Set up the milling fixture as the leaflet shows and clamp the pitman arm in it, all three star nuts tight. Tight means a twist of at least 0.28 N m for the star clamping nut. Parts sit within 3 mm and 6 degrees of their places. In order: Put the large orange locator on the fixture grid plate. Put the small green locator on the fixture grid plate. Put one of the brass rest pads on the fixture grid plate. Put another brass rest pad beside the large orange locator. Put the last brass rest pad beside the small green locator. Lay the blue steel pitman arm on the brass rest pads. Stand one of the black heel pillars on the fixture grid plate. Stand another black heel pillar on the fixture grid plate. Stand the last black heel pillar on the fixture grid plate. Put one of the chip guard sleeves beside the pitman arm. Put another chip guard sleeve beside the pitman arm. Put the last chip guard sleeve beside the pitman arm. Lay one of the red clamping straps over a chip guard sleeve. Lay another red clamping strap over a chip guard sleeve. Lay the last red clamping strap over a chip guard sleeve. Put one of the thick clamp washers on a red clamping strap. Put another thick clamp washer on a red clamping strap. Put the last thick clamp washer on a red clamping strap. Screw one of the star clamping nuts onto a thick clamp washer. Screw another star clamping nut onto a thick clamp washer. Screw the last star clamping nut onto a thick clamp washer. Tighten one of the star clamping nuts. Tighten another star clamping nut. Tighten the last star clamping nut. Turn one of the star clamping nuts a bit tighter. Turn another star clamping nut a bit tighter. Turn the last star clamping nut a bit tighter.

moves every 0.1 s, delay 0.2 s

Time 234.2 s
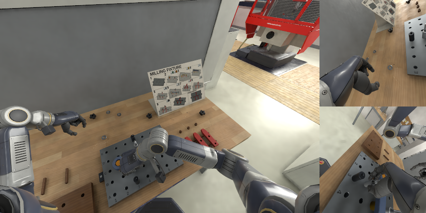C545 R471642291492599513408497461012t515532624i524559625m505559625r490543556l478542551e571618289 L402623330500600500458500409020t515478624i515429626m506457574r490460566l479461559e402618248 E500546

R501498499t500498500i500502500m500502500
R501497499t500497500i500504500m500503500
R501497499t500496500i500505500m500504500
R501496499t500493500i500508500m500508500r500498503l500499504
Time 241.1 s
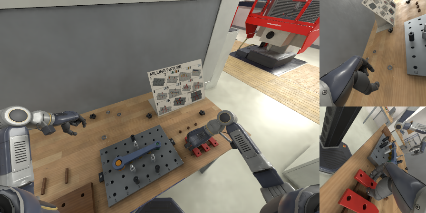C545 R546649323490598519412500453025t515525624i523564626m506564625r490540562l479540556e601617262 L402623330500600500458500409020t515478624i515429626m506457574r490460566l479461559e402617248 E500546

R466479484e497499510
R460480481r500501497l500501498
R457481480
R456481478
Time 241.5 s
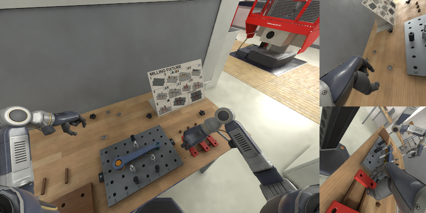C545 R535640318490598519412500453025t516524625i524564625m507564626r490540559l479540554e599617266 L402623330500600500458500409020t515478624i515429626m506457574r490460566l479461559e402617248 E500546

R455480478r499501499l500501498
R456479479
R457480480
R458482480t501523493r500502499e483491531
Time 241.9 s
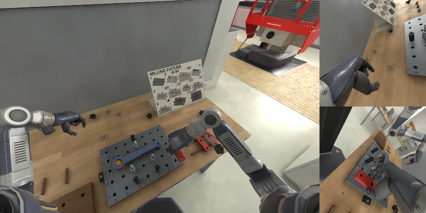C545 R515632309490598519412500453025t516524625i524564625m507564626r490541557l478541551e593617275 L402623330500600500458500409020t515478624i515429626m506457574r490460566l479461559e402617248 E500546

R458482480
R457482480
R455481479
R455480479
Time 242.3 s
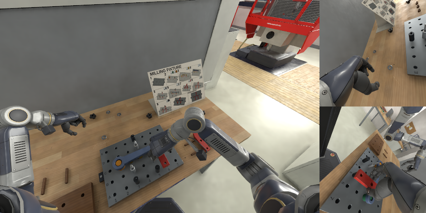C545 R496625301491598519412500453025t515524624i524564625m507564626r490543556l478541551e583613289 L402623330500600500458500409020t515478624i515429626m506457574r490460566l479461559e402617248 E500546

R459486480
R464499482
R474512487
R487521493e495507495
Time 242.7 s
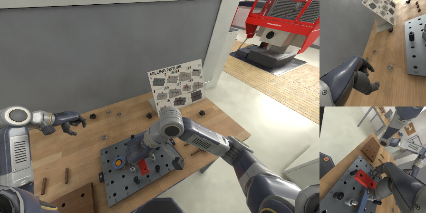C545 R478619292491598519412501453025t515525624i524564625m507564626r490543556l478541551e568608300 L402623330500600500458500409020t515478624i515429626m506457574r490460566l479461559e402617248 E500546

R497519498
hold
R502501499500499500500
hold
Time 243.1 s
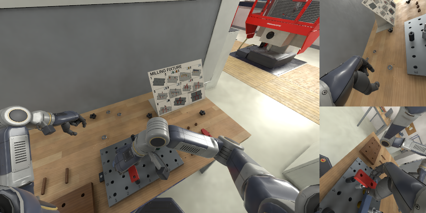C545 R472626290490598519412500453025t515525624i524564625m507564626r490543556l478541551e567610298 L402623330500600500458500409020t515478624i515429626m506457574r490460566l479461559e402617248 E500546

hold
hold
hold
hold
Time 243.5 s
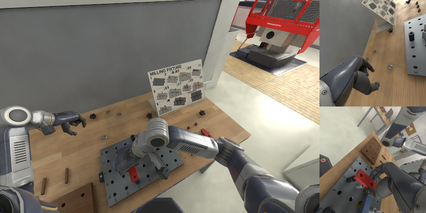C545 R472626290490598519412500452025t515525624i524564625m507564626r490543556l478541551e567610298 L402623330500600500458500409020t515478624i515429626m506457574r490460566l479461559e402617248 E500546

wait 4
R502498499
hold
hold
hold
R501498499502501502500
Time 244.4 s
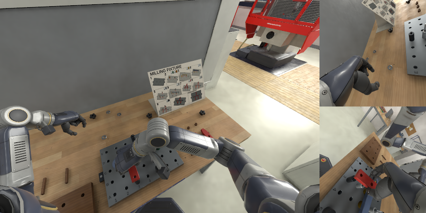C545 R472626290490598519412500452025t515525624i524564625m507564626r490543556l478541551e567610298 L402623330500600500458500409020t515478624i515429626m506457574r490460566l479461559e402617248 E500546

R502498500502501504500
R502500500
R500501500501500501500
R499502500
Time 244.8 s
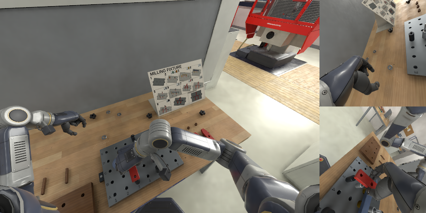C545 R472626290487597520412498453025t515525624i524564625m507564626r490543556l478541551e569612296 L402623330500600500458500409020t515478624i515429626m506457574r490460566l479461559e402617248 E500546

R500502499t501522494m499488495
R500502500
R500502500
R500503499
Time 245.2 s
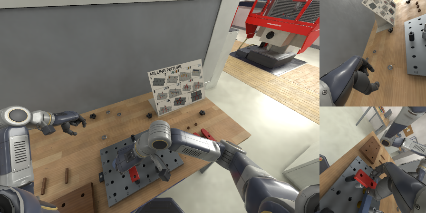C545 R472628291487597521412498453025t515524624i524564625m507564626r490543556l478541551e569612296 L402623330500600500458500409020t515478624i515429626m506457574r490460566l479461559e402617248 E500546

R501504498
R501504498
R501503499
R501501499
